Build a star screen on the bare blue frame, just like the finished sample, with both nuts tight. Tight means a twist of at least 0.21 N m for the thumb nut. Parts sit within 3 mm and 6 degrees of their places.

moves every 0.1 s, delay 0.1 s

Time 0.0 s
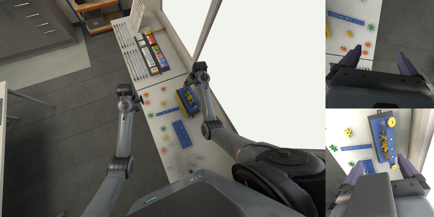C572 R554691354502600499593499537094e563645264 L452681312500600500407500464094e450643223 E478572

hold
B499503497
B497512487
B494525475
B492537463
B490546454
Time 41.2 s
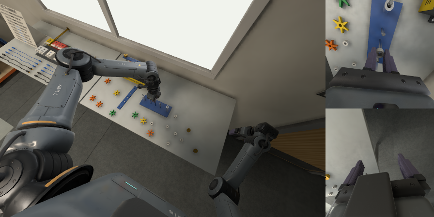C569 R630688275500600498589499454094e567642210 L488680340500600500546500589021e425576325 E528569

hold
hold
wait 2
L500501501
L500503502
L500504501
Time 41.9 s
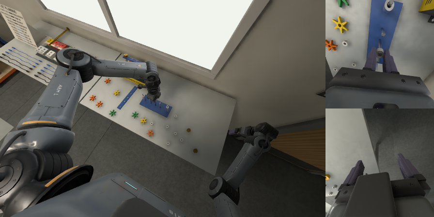C569 R630688275500600498589499454094e567642210 L489681341500600500546500589021e425577325 E528569

L500504500
L500504500
L500504500
L500504500
L500503500
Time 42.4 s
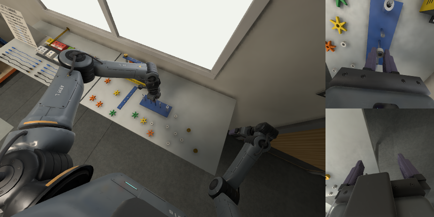C569 R630688275500600498589499454094e567642210 L489683341500600500546500589021e426578325 E528569

hold
hold
hold
L500509500
L500519500
L500528500e507512498
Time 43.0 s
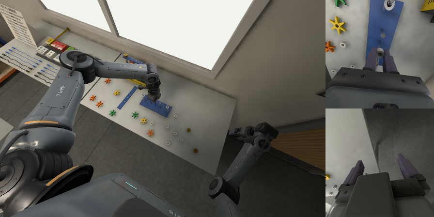C569 R630688275500600498589499454094e567642210 L489685341500600500546500589021e427579325 E528569

L500532500e510514498
L500532501
L499530501
L500521501
L500512501501500500514
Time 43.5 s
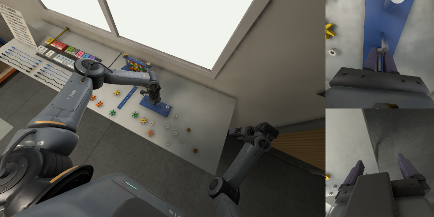C569 R630688275500600498589499454094e568642210 L489701341500600500546500589021e432587323 E528569

L500504501500500500513
L500501501
hold
hold
hold
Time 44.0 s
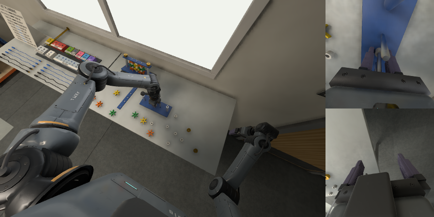C569 R630688275500600498589499454094e568642210 L489704341500600500546500589035e433589323 E528569

hold
hold
L500492500
L500483500
L499471501
L499462500500500500540
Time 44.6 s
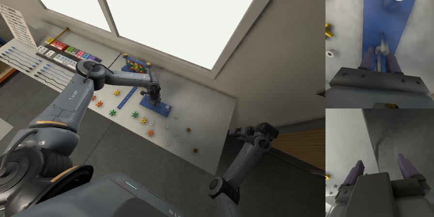C569 R630688275500600498589499454094e567642210 L489701341500600500546500589034e432587323 E528569

L500454499500500500540e486474504
L500453494500500500540e486474503
L498464482500499500540e485481501
L495480469499498500536e488489500
L494498458499497501500e488501498
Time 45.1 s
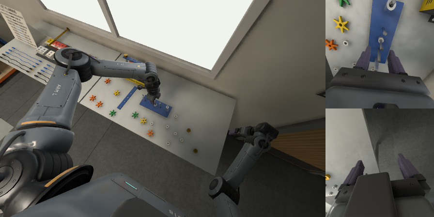C569 R630688275500600499589499454094e567642210 L488679338501600501546499589053e423576325 E528569

L493511453e494509498
L494520452500498500500
L494524454500497500500
L492526454499497500500
L491527455499498500500
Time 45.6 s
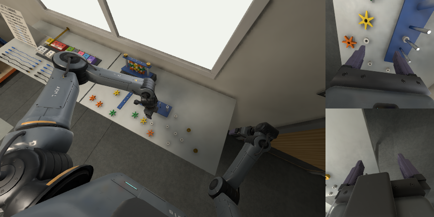C569 R630688275500600498589499454094e567642210 L484684313500600501541499591075e420580324 E528569

L491527456500498500500
L493527457500497500500e506522495
L495524463e507520495
L496520470500499500500e506518495
L497514481500499500500e504513496
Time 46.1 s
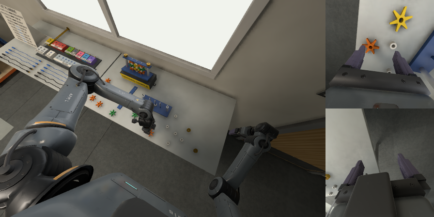C569 R630688275500600498589499454094e568642210 L480699290500600500537500593075e423593321 E528569

L498509490e502507498
L500504497
hold
hold
hold
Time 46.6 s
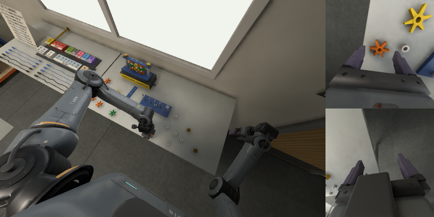C569 R630688275500600498589499454094e567642210 L479703284500600500536500593075e424597320 E528569

L500507501
L499513500500500500488
L499514499
L500512499
L500507499
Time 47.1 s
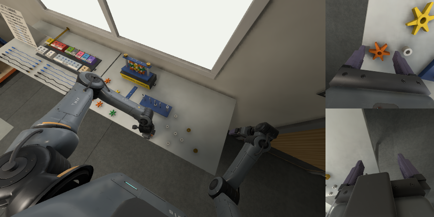C569 R630688275500600498589499454094e568642210 L479708284500600500536500593075e424599319 E528569

L500502500
hold
L500500500500500500490
hold
hold
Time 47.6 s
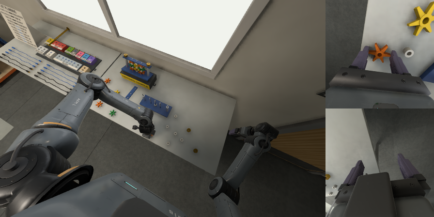C569 R630688275500600498589499454094e568642210 L479709284500600500536500593057e425600318 E528569

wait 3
L500493500
L501484502
L503473510500501500500
L505465518e497476509
L509463527500502500500e499471510
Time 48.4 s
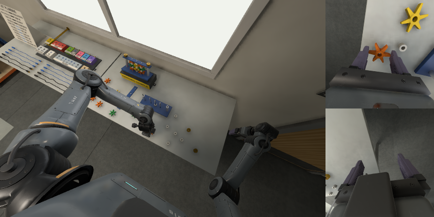C569 R630688275500600498589499454094e567642210 L480700287501600500537499593057e423596320 E528569

L513466535500503500500
L515471541
L515476545500502500500
L515479547500503500500
L516481548500503500500
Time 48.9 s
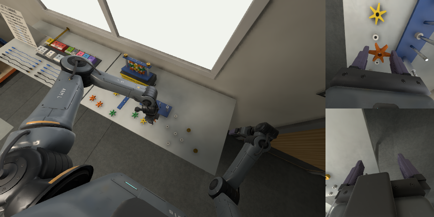C569 R630688275500600498589499454094e567642210 L487684308501600500541500591057e423583324 E528569

L517484547500503500500e513485504
L518488545500502500500e518486504
L516495541501502500500
L512501534501502500500
L508506520
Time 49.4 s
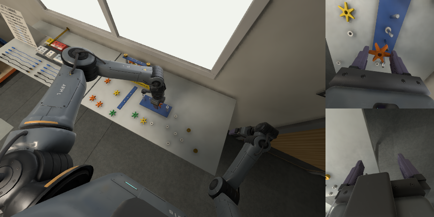C569 R630688275501600498589499454094e567642210 L496678332500600500545500589057e430576326 E528569

L504508508
L501506501
hold
hold
hold
hold
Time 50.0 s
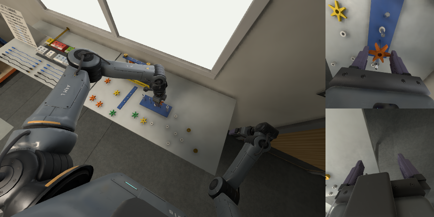C569 R630688275500600498589499454094e568642210 L498681336501600500546499589057e433577326 E528569

L501500500
L502501501
L502503500
L501504500
L500504500
L500504500
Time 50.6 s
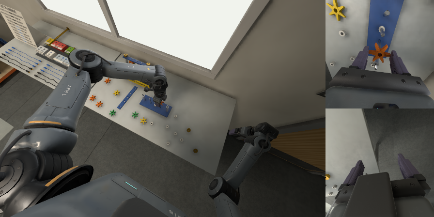C569 R630688275500600498589499454094e567642210 L499682336501600500546499589057e434578325 E528569

L500505500
hold
L501503500
hold
L501500500
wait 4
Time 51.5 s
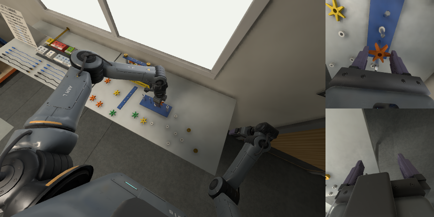C569 R630688275500600498589499454094e568642210 L498683336500600500546500589057e435579325 E528569

hold
L501510500
L501520500
L501531500500500500506
L501534500
L501533500
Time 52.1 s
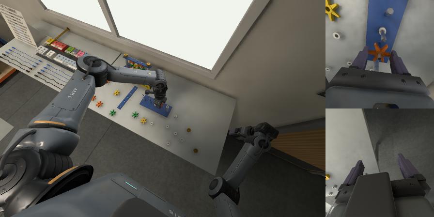C569 R630688275500600498589499454094e568642210 L499692336500600500546500589057e436583324 E528569

L501529501
L501521501
L501512501501500499515
L501504501500500500513
L500502499
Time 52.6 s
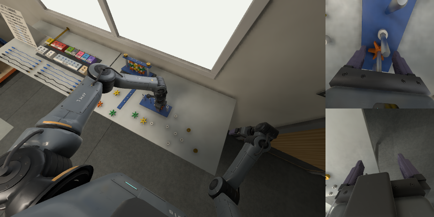C569 R630688275500600498589499454094e567642210 L499704336501600500546500589072e440591322 E528569

hold
hold
hold
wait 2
L500492500500500500505
L499483501
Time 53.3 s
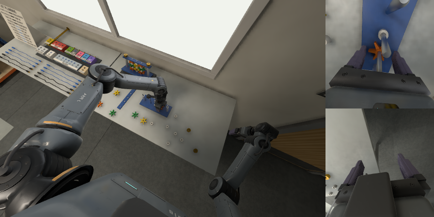C569 R630688275500600498589499454094e567642210 L499704336500600500546500589070e441591322 E528569

L494471502e487480506
L488462502e479474507
L478459503500499500500e470473506
L469461503500497500500
L460469502500497500500
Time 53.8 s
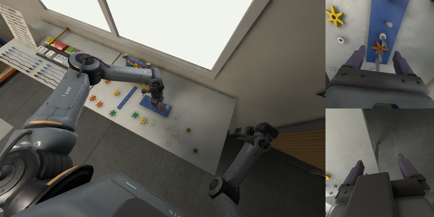C569 R630688275500600498589499454094e567642210 L492686337501600501545499589075e431581325 E528569

L454478502500497500500
L450486503499497500500
L449491504499497500500
L448496504500497500500
L448499503500497501500
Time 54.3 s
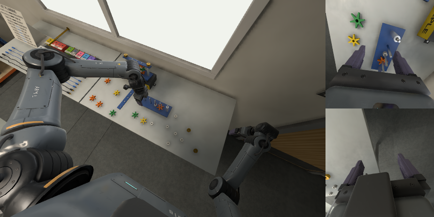C569 R630688275500600498589499454094e567642210 L466676339501600500539499592075e405573321 E528569

L449503503500497501500e464494482
L450505504500497500500
L448507505500497500500
L447509505500497500500
L447510504500497500500
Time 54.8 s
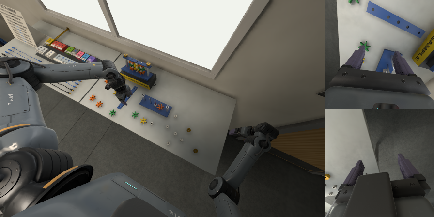C569 R630688275500600498589499454094e567642210 L434679341501600500534499594075e381571307 E528569

L448510503500496500500
L449511503500496500500
L449513504500497500500
L449513504500497500500
L449513503500497500500
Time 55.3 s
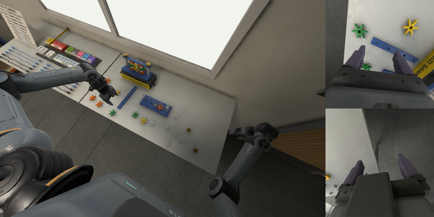C569 R630688275500600498589499454094e567642210 L409685343501600500528500596075e371571298 E528569

L449515502500497500500
L449518502500497501500
L450520504500497501500
L453521506501497500500
L460522505501497500500e506505507
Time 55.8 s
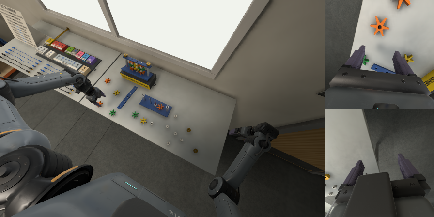C569 R630688275500600498589499454094e567642210 L381694345500600500522500597075e367572293 E528569

L470522502
L484517502501499500500
L494512499500499500500
hold
L501501500
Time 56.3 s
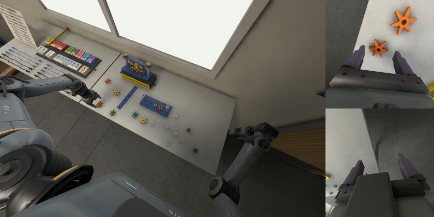C569 R630688275500600498589499454094e567642210 L370703346501600500520500598075e371576297 E528569

hold
L500500500
L500501500
L500506499500501500500
L501511497500502500488
L500513497
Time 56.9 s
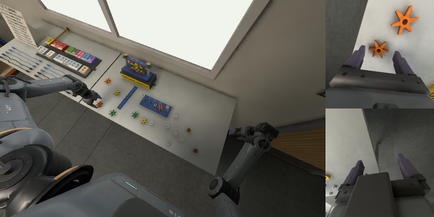C569 R630688275500600498589499454094e568642210 L370705346501600500521500598075e371577298 E528569

L499512498
L500507499
hold
hold
L500500500500500500490
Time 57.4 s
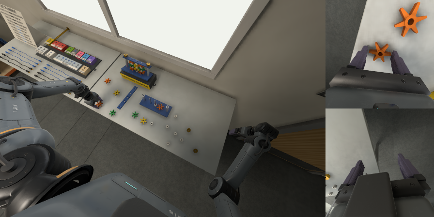C569 R630688275500600498589499454094e567642210 L370709345501600500521500598063e373580299 E528569

L500500500
hold
hold
L501493501
L503485501500500501500
L509476500
